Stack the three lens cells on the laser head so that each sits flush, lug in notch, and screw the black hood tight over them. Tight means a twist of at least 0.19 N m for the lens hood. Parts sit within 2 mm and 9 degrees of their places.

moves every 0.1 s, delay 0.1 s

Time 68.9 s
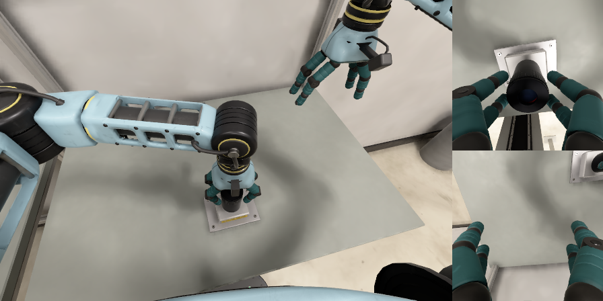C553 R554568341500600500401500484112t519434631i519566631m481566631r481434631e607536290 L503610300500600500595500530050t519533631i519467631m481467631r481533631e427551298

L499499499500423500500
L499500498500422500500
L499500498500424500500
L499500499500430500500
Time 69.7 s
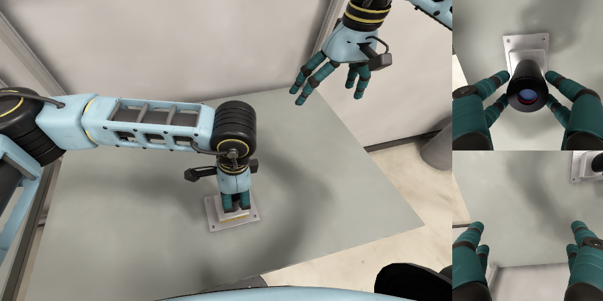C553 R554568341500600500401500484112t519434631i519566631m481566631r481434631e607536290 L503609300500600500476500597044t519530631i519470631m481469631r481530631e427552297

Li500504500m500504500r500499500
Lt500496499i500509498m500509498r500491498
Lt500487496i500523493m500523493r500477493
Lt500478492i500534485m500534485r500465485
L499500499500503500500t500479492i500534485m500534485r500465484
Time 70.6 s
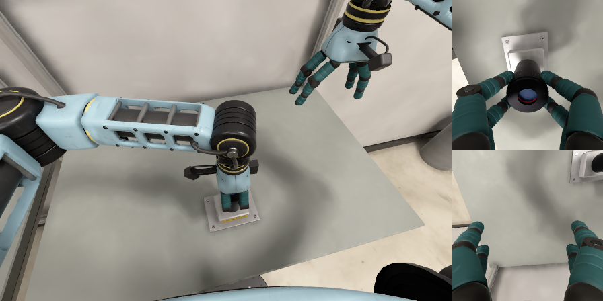C553 R554568341500600500401500484112t519434631i519566631m481566631r481434631e607536290 L503610300500600500502500600032t520524630i519475631m481475630r481525631e427552297

L499500499501574500500
L499500499501576500500
L499500499500577500500
L499500499500577500500
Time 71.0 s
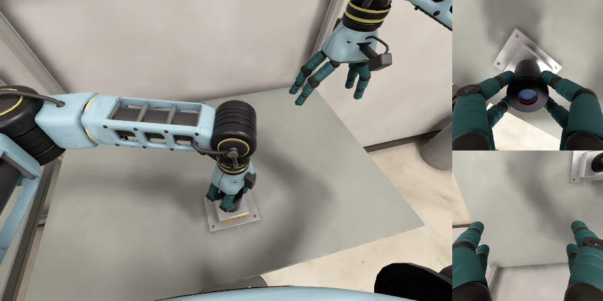C553 R554568341500600500401500484112t519434631i519566631m481566631r481434631e607536290 L503610300500600500570500572032t520524630i519475631m481475630r481525631e427551298

L499500499500578500500
L499500499500577500500
L499500499500577500500
L499500499500577500500
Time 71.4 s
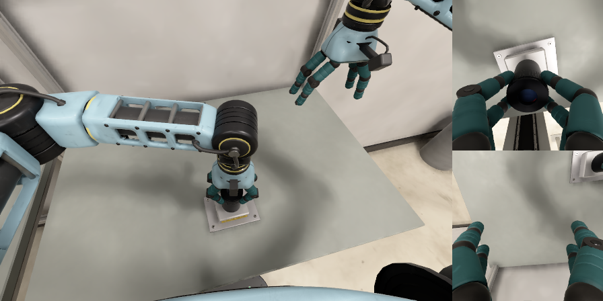C553 R554568341500600500401500484112t519434631i519566631m481566631r481434631e607536290 L503610300499600499600501490032t520524630i519475631m481475630r481525631e427551298

L499500499500577500500
L499500499500577499500
L499500499500577499500
L499500499500578500500
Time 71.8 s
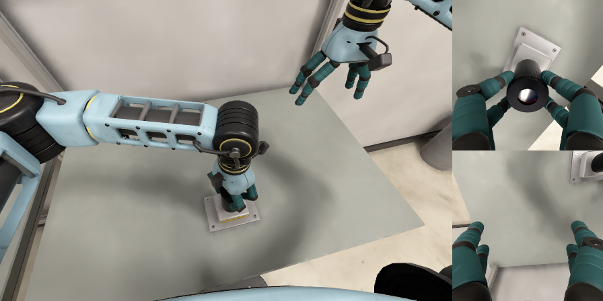C553 R554568341500600500401500484112t519434631i519566631m481566631r481434631e606536291 L503610300499600500555500416032t520524630i519475631m481475630r481525631e428550298

L499500499500578500500
L499500499500577500500
L499500499499577500500
L499500499500576500500
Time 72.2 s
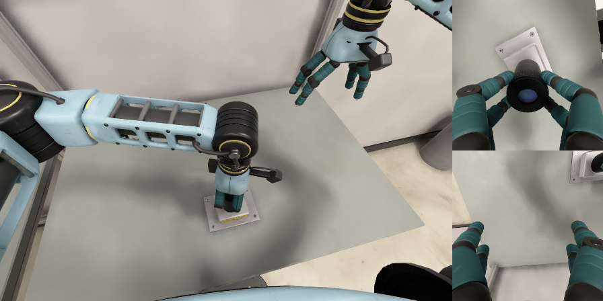C553 R554568341500600500401500484112t519434631i519566631m481566631r481434631e606536291 L503610300499600500469500405032t520524630i519475631m481475630r481525631e427550298

L499500499500570500500
L499500499500560500500t499485495i501526490m501526490r501473490
L499500499500539500500t500495499i500509498m500509498r500491498
L499500499500520500500t500501500i500499500m500499500r500501500
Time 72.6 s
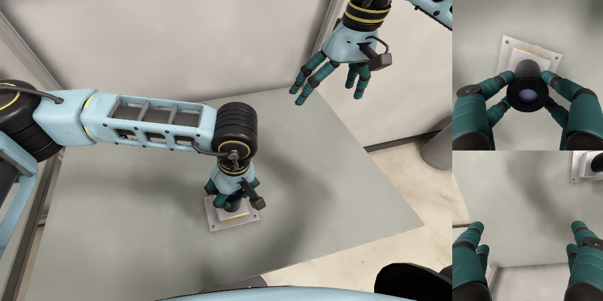C553 R554568341500600500401500484112t519434631i519566631m481566631r481434631e607536291 L503610300500600501411500454033t520524630i519475631m481475631r481525631e427549298

Lt500503500i500497500m500497500r500503500
Lt500505500i500495500m500495500r500504500
Lt499507501i500494500m500493500r500506500
Lt499506501i500494500
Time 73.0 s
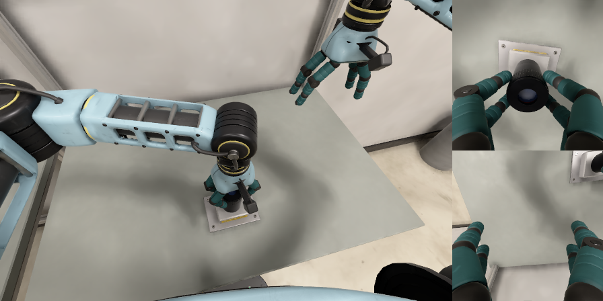C553 R554568341500600500401500484112t519434631i519566631m481566631r481434631e607536291 L503610300500600501407500464041t520529630i519471631m481471631r481529631e427549298

Lt499503501i500497500m500497500
hold
hold
L499499499500486500500
L499499499500471500500
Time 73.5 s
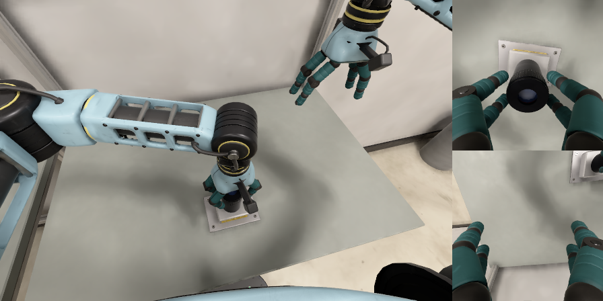C553 R554568341500600500401500484112t519434631i519566631m481566631r481434631e607536290 L503610300500600501407500464049t519533631i519467631m481467631r481533631e427549298

L499499499500451500500
L499500499500437500500
L499500499500428500500
L499500499500424500500
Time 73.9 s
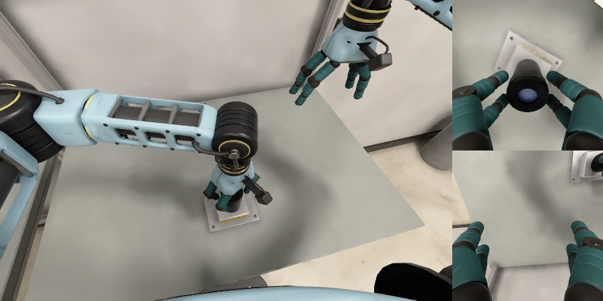C553 R554568341500600500401500484112t519434631i519566631m481566631r481434631e607536290 L503610300499600500432500426049t519533631i519467631m481467631r481533631e427549298

L499499499500423500500e501497501
L499499498501423500500
L499499498501423500500
L500500498501423500500
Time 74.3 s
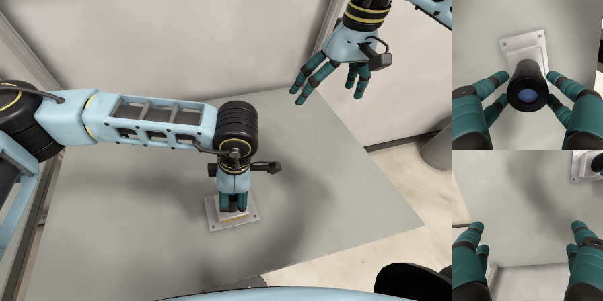C553 R554568341500600500401500484112t519434631i519566631m481566631r481434631e607536290 L503610300499600500514500401049t519533631i519467631m481467631r481533631e428549298

L499500499500423499500
L499500499500424499500
L499499499500424500500
L499499499500424500500
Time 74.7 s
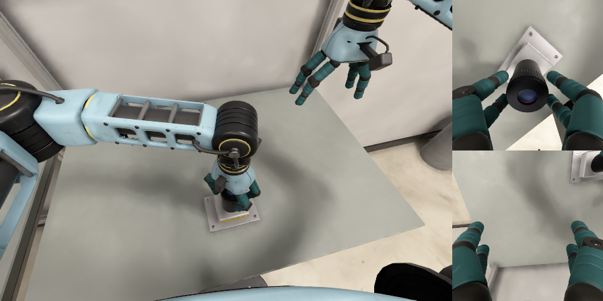C553 R554568341500600500401500484112t519434631i519566631m481566631r481434631e607536290 L503610300500600499591500458049t519533631i519467631m481467631r481533631e427550298

L499499499500423500500
L499500499501423500500
L499500499501423500500
L499500499500423500500
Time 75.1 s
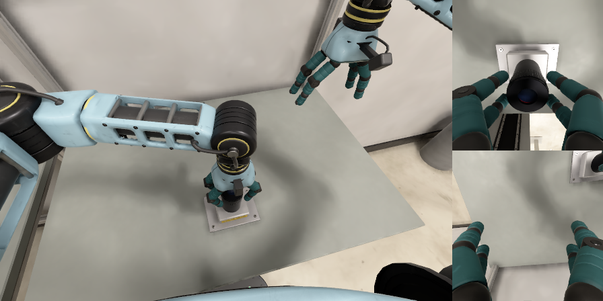C553 R554568341500600500401500484112t519434631i519566631m481566631r481434631e607536290 L503610300500600500590500544049t519533631i519467631m481467631r481533631e427550298

L499500499500423500500
L499500499500425500500
L500499499500434500500
L500499498500447500500t500494500i500506500m500506500r500494500
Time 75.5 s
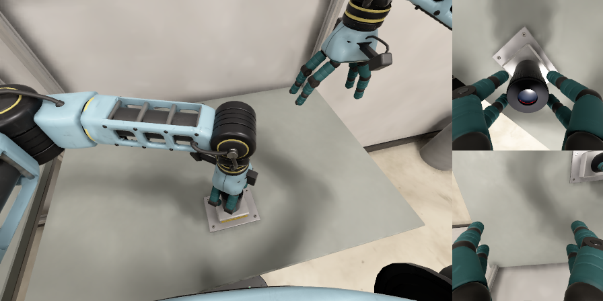C553 R554568341500600500401500484112t519434631i519566631m481566631r481434631e607536290 L503610300500600500533500594049t519533631i519467631m481467631r481533631e427551297

L500499498500467500500t500497500i500504500m500504500r500496500
L499500499t500490498i500516497m500516497r500484497
L499500499500495500500t500495500i500505500m500505500r500495500
Lt500501500i500499500m500500501r500501500
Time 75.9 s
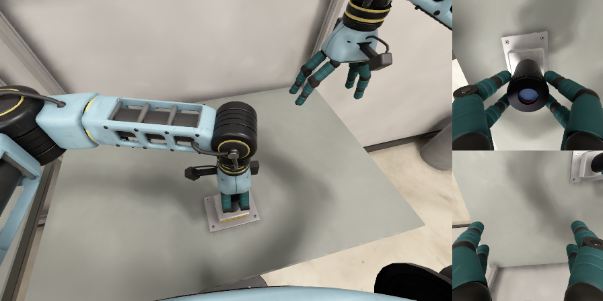C553 R554568341500600500401500484112t519434631i519566631m481566631r481434631e607536290 L503610300500600500486500599039t519528631i519473631m481473630r481528631e427551298

Lt500492498i500513497m500512497r500488497
Lt500482495i500527491m500526491r500474491
Lt500476491i500535485m500535484r500465485
L499499499500502500500
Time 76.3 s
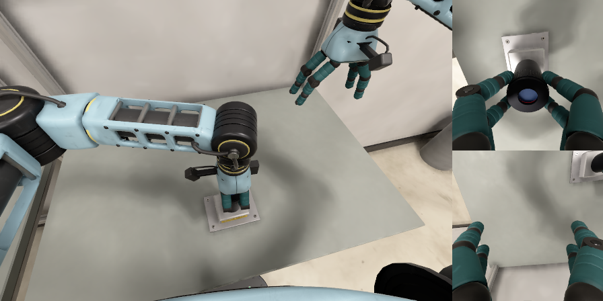C553 R554568341500600500401500484112t519434631i519566631m481566631r481434631e607536290 L503610300500600500485500599034t519526631i519475630m481475630r481525630e427551298

L499499499500515500500m500533485
L499499499500531500500t499479492
L499499499500551500500
L499499499500565500500
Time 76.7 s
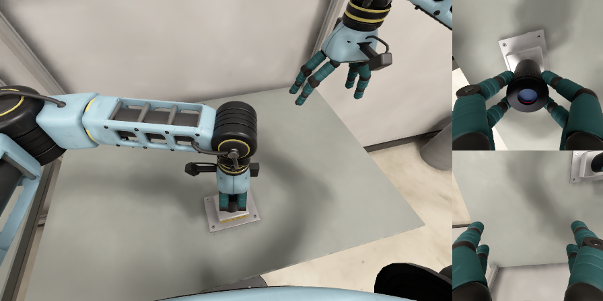C553 R554568341500600500401500484112t519434631i519566631m481566631r481434631e607536290 L503610300500600500505500600033t519525630i519475630m481475630r481524630e427551297

L499499499500573500500
L499499499500576500500
L499499499500577500500
L499499499500577499500
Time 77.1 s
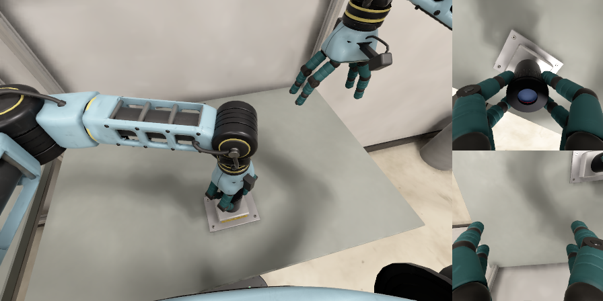C553 R554568341500600500401500484112t519434631i519566631m481566631r481434631e607536290 L503610300500600499577501564033t519525630i519475630m481475630r481524630e427551298

L499499499500577499500
L499499499500577499500
L499499499500577500500
L499499499500577500500
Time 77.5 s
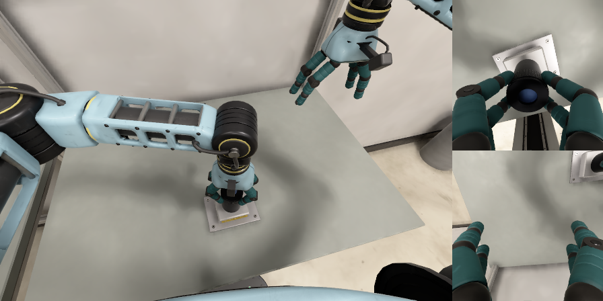C553 R554568341500600500401500484112t519434631i519566631m481566631r481434631e607536290 L503610300500600499598500480033t519525630i519475630m481475630r481524630e427550298

L499499499500577500500
L499499499500578500500
L499499499500578500500
L499499499500577500500
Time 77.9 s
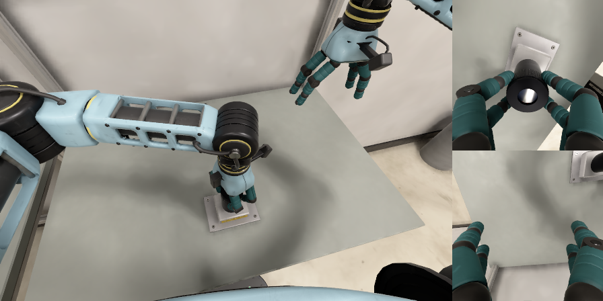C553 R554568341500600500401500484112t519434631i519566631m481566631r481434631e607536290 L503610300499600500545500411033t519525630i519475630m481475630r481524630e428550298

L499499499500577500500
L499499499500575500500
L499499499499568500500
L499499499499557500500
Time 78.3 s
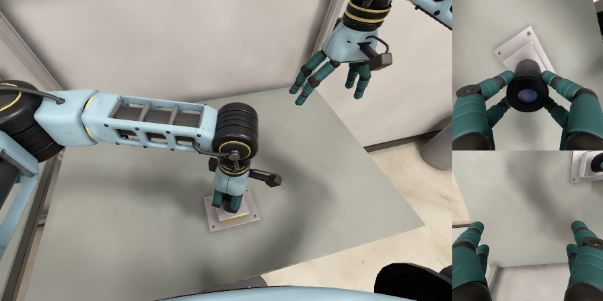C553 R554568341500600500401500484112t519434631i519566631m481566631r481434631e607536290 L503610300499600501460500408033t519525630i519475630m481475630r481524630e427549298

L499499499500543500500
L499499498500532500500
L499499498500521500500
L499499498500514500500
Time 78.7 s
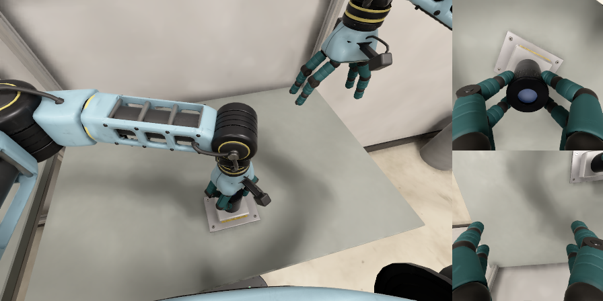C553 R554568341500600500401500484112t519434631i519566631m481566631r481434631e607536290 L503610300500600501421500438033t519525630i519475630m481475630r481524630e427549298

L499499498500508500500
hold
hold
hold
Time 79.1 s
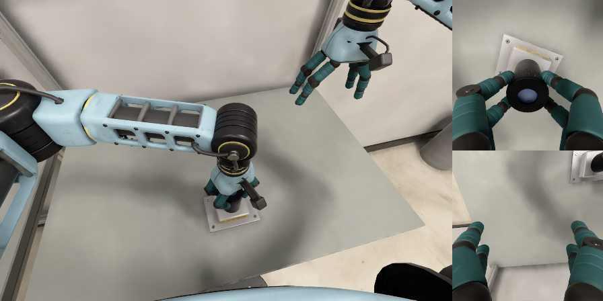C553 R554568341500600500401500484112t519434631i519566631m481566631r481434631e607536290 L503610300500600501416500446035t520525630i519474631m481475631r481525631e427549297

Lt499485496i501526490m501526490r501475491
Lt500495499i500509498m500509498r500491498
Lt500501500i500499500m500499500r500501500
Lt500503500i500497500m500497500r500503500
Lt500505500i500496500m500495500r500505500
L500500499t499508500i500493500m500493500r500508500
Lm500492500r500507500
Li500496500m500495500r500504500
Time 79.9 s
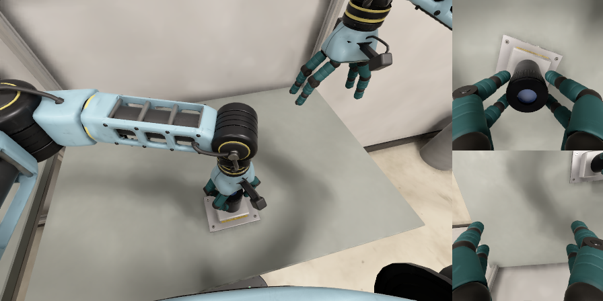C553 R554568341500600500401500484112t519434631i519566631m481566631r481434631e607536290 L503610300500600501416500446047t519532630i519468631m481469631r481531631e427549298

Lt500501501m500498500
hold
hold
L499492499500499500500t500511500i500488500m500489500r500512500
L499483499500496500500
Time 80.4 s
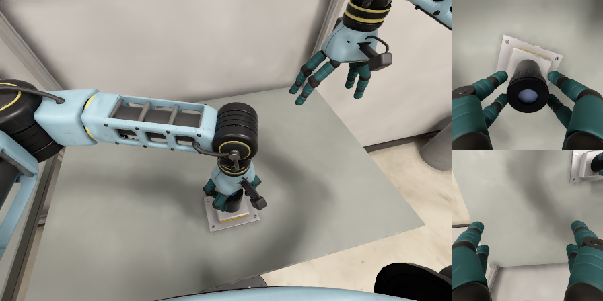C553 R554568341500600500401500484112t519434631i519566631m481566631r481434631e607536290 L503610300500600501416500446052t519534631i519466631m481465631r481534631e427549298

L499465499500492500500
L499450498500488500500
L499443498500487500500r500502500
L499446498500488500500
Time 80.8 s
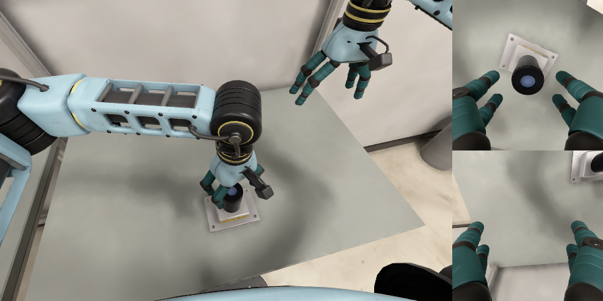C553 R554568341500600500401500484112t519434631i519566631m481566631r481434631e607536290 L503598300500600501421500439074t519545631i519455631m481455631r481545631e427545297

L499461499500491500500
L499475499
L499488499500497501500
hold
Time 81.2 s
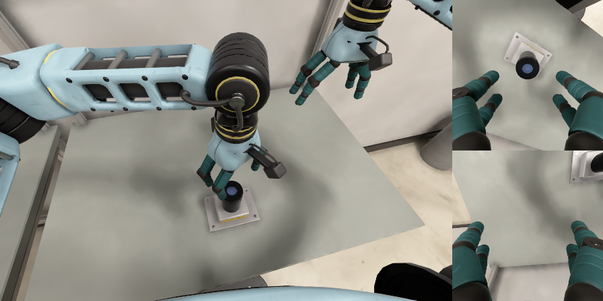C553 R554568341500600500401500484112t519434631i519566631m481566631r481434631e607536291 L503586300500600500427500431074t519545631i519455631m481455631r481545631e427538297

hold
L499500499500500500500
hold
L499500499
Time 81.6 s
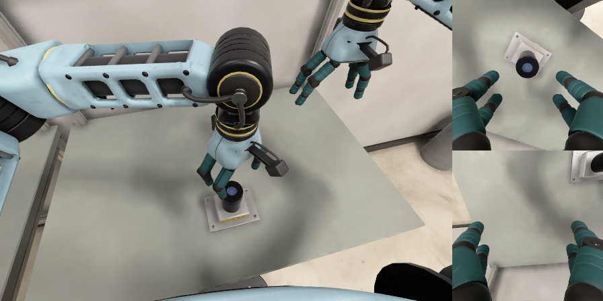C553 R554568341500600500401500484112t519434631i519566631m481566631r481434631e607536290 L503585300499600500428500431074t519545631i519455631m481455631r481545631e428538297

hold
hold
hold
hold
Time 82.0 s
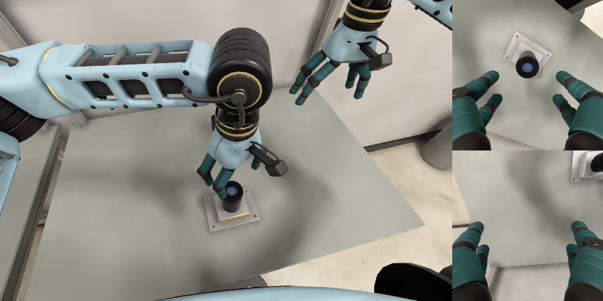C553 R554568341500600500401500484112t519434631i519566631m481566631r481434631e607536290 L503585300499600500428500431074t519545631i519455631m481455631r481545631e428538297

hold
hold
hold
hold
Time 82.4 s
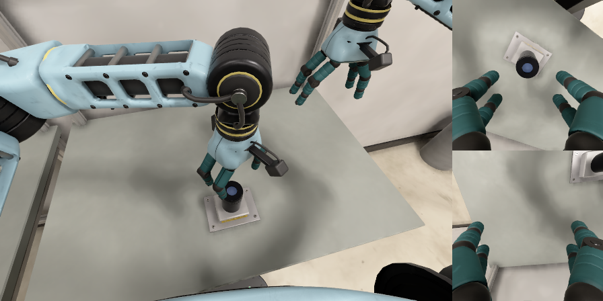C553 R554568341500600500401500484112t519434631i519566631m481566631r481434631e607536290 L503585300499600500428500431074t519545631i519455631m481455631r481545631e428538297

done
